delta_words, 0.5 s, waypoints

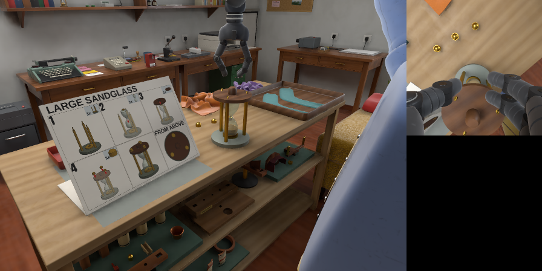R 112 240 1062, 0 100 -1, 100 0 -10, 36, tips 0 -30 177, 15 28 178, -15 28 178. Base. Camera 493, 0 44 90, 100 1 0

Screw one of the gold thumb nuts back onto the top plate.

R right 10 down 50 away 90 ccw 23 open 1t500500500i500500500m500501501 B500500500
